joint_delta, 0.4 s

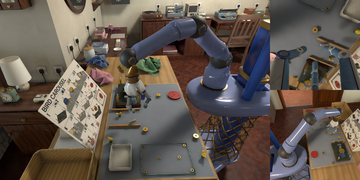R joints -29 44 -4 65 6 77 33, 546 259 129, -12 -1 -99, 98 -16 -12, 52, tips 0 -34 146, 29 17 147, -29 17 147. Torso joints 515. Base. Camera 556 849 648, 0 -81 -58, -100 2 -3

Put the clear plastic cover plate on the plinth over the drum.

R414498531520514500570512t500495500i504502500m495503500 B500500500
